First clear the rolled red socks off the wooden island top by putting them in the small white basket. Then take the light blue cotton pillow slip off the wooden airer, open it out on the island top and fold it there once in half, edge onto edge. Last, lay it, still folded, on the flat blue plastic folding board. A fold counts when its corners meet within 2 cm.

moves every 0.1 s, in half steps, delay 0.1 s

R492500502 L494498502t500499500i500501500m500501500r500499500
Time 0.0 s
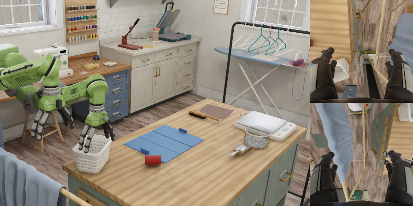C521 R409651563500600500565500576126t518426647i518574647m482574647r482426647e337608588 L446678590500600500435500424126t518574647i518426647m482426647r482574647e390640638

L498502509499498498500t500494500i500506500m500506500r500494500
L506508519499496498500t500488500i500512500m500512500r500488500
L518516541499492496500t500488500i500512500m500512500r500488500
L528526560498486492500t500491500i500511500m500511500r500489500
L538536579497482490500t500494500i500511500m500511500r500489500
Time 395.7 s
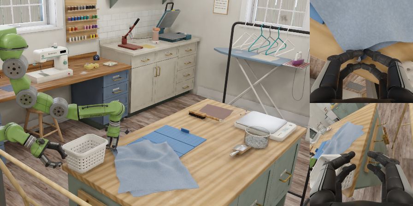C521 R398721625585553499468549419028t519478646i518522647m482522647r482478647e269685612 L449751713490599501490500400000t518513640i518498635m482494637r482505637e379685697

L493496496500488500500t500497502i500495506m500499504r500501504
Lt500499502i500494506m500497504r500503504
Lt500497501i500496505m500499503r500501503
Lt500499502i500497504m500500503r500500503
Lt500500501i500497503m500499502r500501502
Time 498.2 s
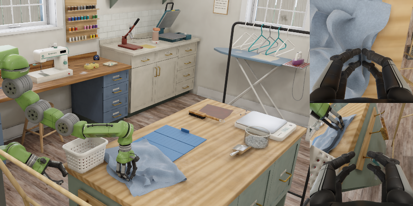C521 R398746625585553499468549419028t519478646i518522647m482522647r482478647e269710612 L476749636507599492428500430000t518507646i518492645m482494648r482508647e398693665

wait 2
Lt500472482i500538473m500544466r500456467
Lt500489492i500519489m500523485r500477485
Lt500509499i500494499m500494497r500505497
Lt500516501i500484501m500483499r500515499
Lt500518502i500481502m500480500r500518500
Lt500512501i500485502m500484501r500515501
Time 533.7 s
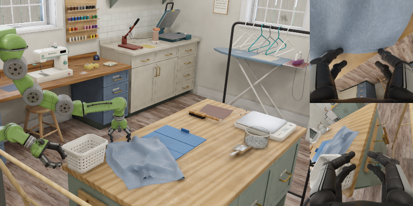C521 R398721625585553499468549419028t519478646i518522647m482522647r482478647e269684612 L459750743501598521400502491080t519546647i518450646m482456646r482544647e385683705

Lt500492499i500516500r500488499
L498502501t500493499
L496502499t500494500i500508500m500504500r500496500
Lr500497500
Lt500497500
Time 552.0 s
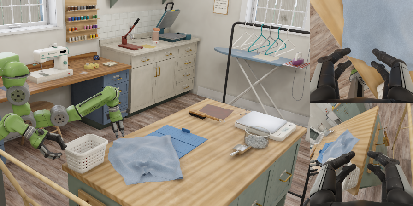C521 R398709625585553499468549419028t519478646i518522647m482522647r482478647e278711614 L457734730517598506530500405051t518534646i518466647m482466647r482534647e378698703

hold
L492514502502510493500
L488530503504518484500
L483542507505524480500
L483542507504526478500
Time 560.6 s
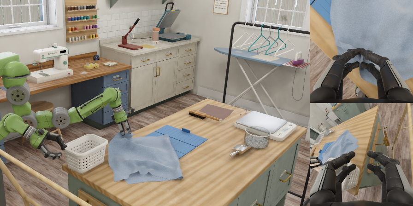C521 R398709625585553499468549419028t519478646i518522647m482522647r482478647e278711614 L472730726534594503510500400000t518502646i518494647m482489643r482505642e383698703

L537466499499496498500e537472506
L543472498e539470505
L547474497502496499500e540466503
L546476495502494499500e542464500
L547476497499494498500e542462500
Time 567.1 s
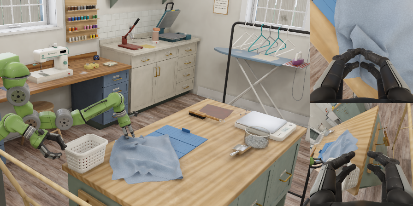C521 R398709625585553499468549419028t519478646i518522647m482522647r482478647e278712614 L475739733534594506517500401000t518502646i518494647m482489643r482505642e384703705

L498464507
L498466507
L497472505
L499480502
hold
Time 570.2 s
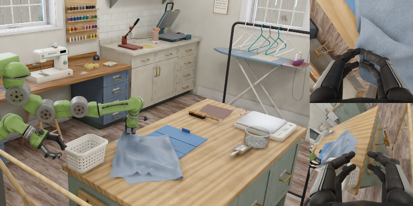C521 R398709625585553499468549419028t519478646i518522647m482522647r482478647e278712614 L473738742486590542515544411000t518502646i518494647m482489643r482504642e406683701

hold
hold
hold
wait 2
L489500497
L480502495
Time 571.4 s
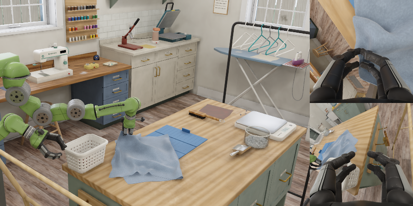C521 R398709625585553499468549419028t519478646i518522647m482522647r482478647e278712614 L468739741486590542515544411000t518502646i518494647m482489643r482504642e400689700

L493508483
L498512480496500499500
L499512482496500499500
L499512482496500499500
L499512482496500499500
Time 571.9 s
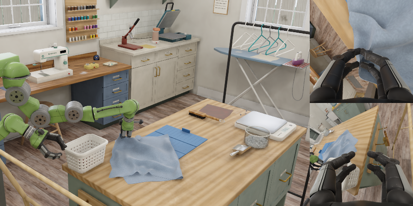C521 R398709625585553499468549419028t519478646i518522647m482522647r482478647e278712614 L467742737487591540515541410000t518502646i518494647m482489643r482504642e399690699

L499510482496500499500
L497512482496500499500
L499512482496500499500
L499512482496500499500
L498510480496500499500
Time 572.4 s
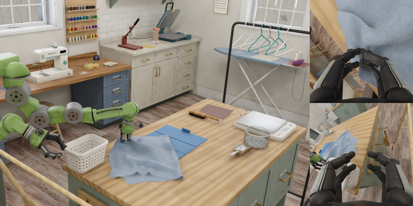C521 R398709625585553499468549419028t519478646i518522647m482522647r482478647e278712614 L467746732487592536515538409000t518502646i518494647m482489643r482504642e399691697

L498512480496500499500
L499510482495500497500
L498510486
L497504490498500499500
hold
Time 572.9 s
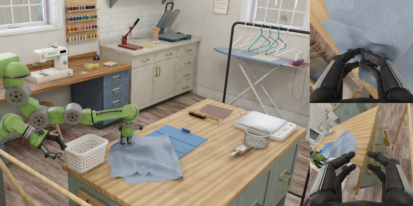C521 R398709625585553499468549419028t519478646i518522647m482522647r482478647e278712614 L468749727488594533516535408000t518502646i518494647m482489643r482504642e398692696

L498500499
hold
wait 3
L494500502494500493500
L491498505490502486500
L489498505488504481500
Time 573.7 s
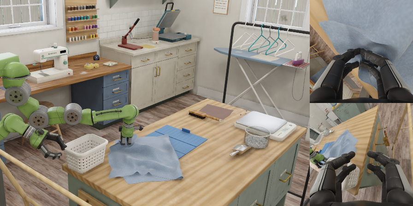C521 R398709625585553499468549419028t519478646i518522647m482522647r482478647e278712614 L467749727491595530517532407000t518502646i518494647m482489643r482504642e396694697

L489498505487504479500
L487498506485504477500
L488498508485504477500
L489498505486504479500
L489498505486504479500
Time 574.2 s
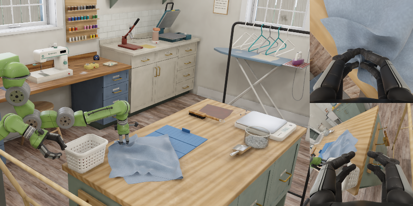C521 R398709625585553499468549419028t519478646i518522647m482522647r482478647e278712614 L466749728510598519518517403000t518502646i518494647m482489643r482504642e384701700

L489498505486502481500
L489498505489502483500
L493498504493502490500
hold
hold
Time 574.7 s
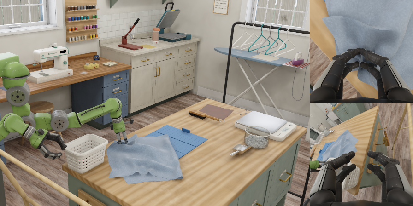C521 R398709625585553499468549419028t519478646i518522647m482522647r482478647e278712614 L464749729523597510517506402000t518502646i518494647m482489643r482504642e378705701

hold
hold
L496498501499500498500
L496498499
L491498498
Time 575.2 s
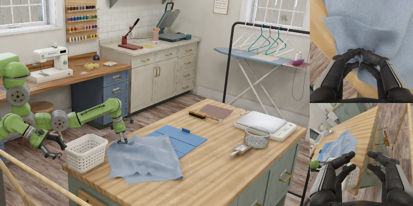C521 R398709625585553499468549419028t519478646i518522647m482522647r482478647e278712614 L465749729524597509517506402000t518502646i518494647m482489643r482504642e378705701

L486498496
hold
hold
hold
hold
Lt500475482i500540469m500530482r500473482
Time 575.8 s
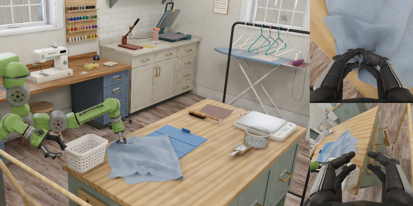C521 R398709625585553499468549419028t519478646i518522647m482522647r482478647e278712614 L463749729524597509517505402000t518502646i518494647m482489643r482504642e376706701

Lt500499496i500513490m500508496r500497497
Lt500522501i500479499m500482503r500525504
Lt500534501i500468500m500473503r500533504
Lm500470503r500536504
Lm500483501r500526501
Lm500494501r500517500
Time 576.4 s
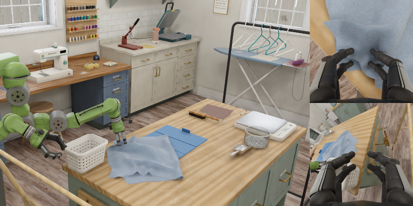C521 R398709625585553499468549419028t519478646i518522647m482522647r482478647e278712614 L463749729524597509517505402052t518535647i518467647m482464646r482535646e376706701

Lr500505500
Lm500501500
Lr500497501
Lr500496501
Lr500495500
hold
Lr500497500
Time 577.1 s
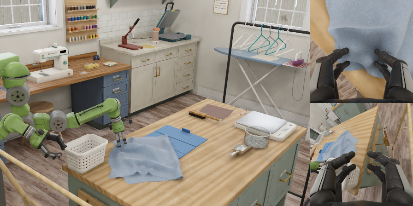C521 R398709625585553499468549419028t519478646i518522647m482522647r482478647e278712614 L463749729524597509517505402059t518538647i518463647m482462647r482539647e376706701

hold
Lr500499500
L498490501
L502480501
L505472503
L507468502
L507466502
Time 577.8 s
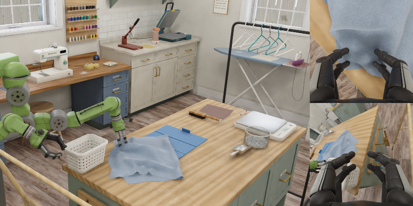C521 R398709625585553499468549419028t519478646i518522647m482522647r482478647e278712614 L464745729524597509517505402059t518538647i518463647m482462647r482538647e378703701

L507466502
L509466502
L509466502
L507468502
L504470501
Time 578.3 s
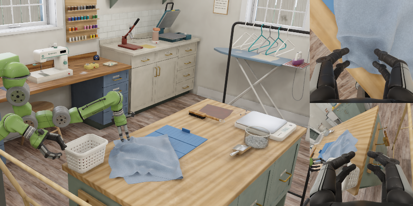C521 R398709625585553499468549419028t519478646i518522647m482522647r482478647e278712614 L467737730524597509517505402059t518538647i518463647m482462647r482538647e382698702

L502480501
L500488500
hold
hold
L501496489499500502500t500499500i500501500m500501500r500499500
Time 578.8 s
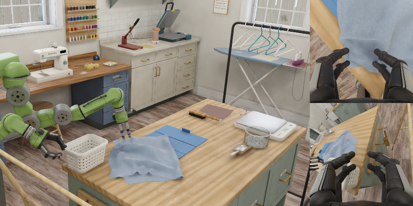C521 R398709625585553499468549419028t519478646i518522647m482522647r482478647e278712614 L468734730524597509517505402059t518538647i518463647m482462647r482538647e382696703

L505494476499502504500
L513490452498502507500t500490499i500514498m500514498r500486498
L520488432497504511500t500498500i500502500m500502500r500498500
L524484418496504514500t500495499i500507499m500507499r500493499
L527484413494506514500t500501501i500497501m500497501r500502501
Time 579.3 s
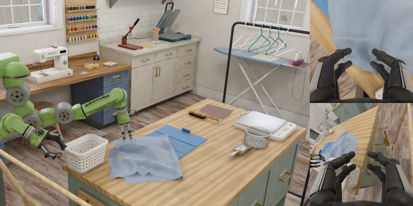C521 R398709625585553499468549419028t519478646i518522647m482522647r482478647e278712614 L471732719517598507515505401047t518532646i518469646m482469646r482531646e389690698

L528482410494506514500i500498500
L528482410494504514500
L523482410493504512500t500501500m500499500r500501500
L516484412493506512500
L499492417495508512500
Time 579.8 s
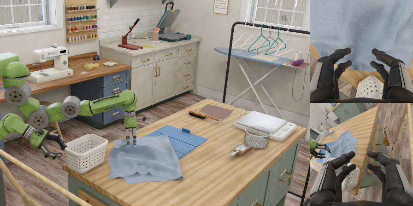C521 R398709625585553499468549419028t519478646i518522647m482522647r482478647e278712614 L478729695504600502510501401050t518533647i518467646m482467647r482532647e400676690

L481498420498508513500
L458506423500508513500
L446508424500508513500
L439514426498510513500
L441514426498510513500
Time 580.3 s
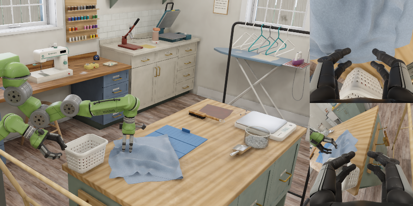C521 R398709625585553499468549419028t519478646i518522647m482522647r482478647e278712614 L470730675493600501502501400051t518533647i518467646m482467646r482533647e397676680

L441516426500510515500
L441516426500510515500
L442514430500510513500
L448512438500508513500
L462508455499506511500
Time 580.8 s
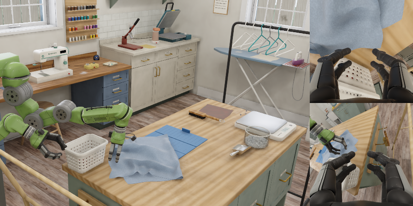C521 R398709625585553499468549419028t519478646i518522647m482522647r482478647e278712614 L455734656482598502493501400051t518533647i518467646m482467646r482533647e391680672

L475504472
L486502487499502502500
hold
hold
hold
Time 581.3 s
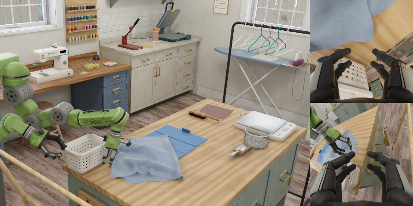C521 R398709625585553499468549419028t519478646i518522647m482522647r482478647e278712614 L451735651478598502491500400051t518533647i518467646m482467646r482533647e390681671

R498496499e498492501 L498494499e504500499
R498484499e498480501 L498482499e504490499
R496466499e502470499 L496466499e502472499
R496452501e504464501 L496452501e502456499
R496454501e504460501 L496452501e502456499
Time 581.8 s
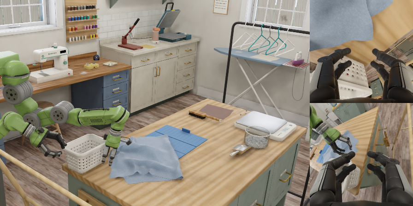C521 R398704625585553499468549419028t519478646i518522647m482522647r482478647e278706614 L451730651478598502491500400051t518533647i518467646m482467646r482533647e390675671

R496456501e502458501 L498454501e504458499
R498458499e500460500 L496458499e504460499
R498458499e500460500 L498458499e502460499
R498460499e500460500 L496460499e502462499
R496462501e500460500 L496460501e502462499
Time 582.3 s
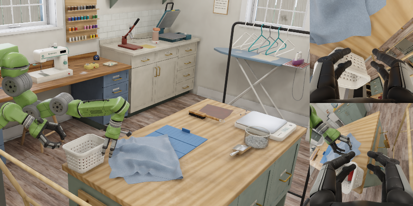C521 R398693625585553499468549419028t519478646i518522647m482522647r482478647e278695614 L451719651478598502491500400051t518533647i518467646m482467646r482533647e391665671

R496460501e500460500 L496458501e502460499
R496464499e498462501 L498464501e504464499
R496478499e496472499 L498478499e501476498
R498492499 Le502492499
L496498499
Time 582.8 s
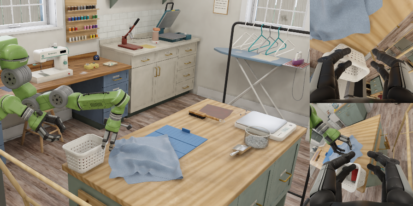C521 R398686625585553499468549419028t519478646i518522647m482522647r482478647e277688614 L451712651478598502491500400051t518533647i518467646m482467646r482533647e391657671

Re500500500 Le501500498
hold
hold
L498500499498506499500
L503506495496514495500
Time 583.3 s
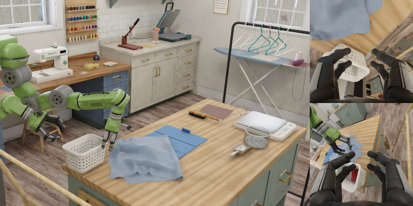C521 R398686625585553499468549419028t519478646i518522647m482522647r482478647e277687614 L451712651478598502490500400051t518533647i518467646m482467646r482533647e390658671

L507516494493524492500
L508522491490530488500
L508522491490534486500
L510524491490536486500
L510524491488536487500
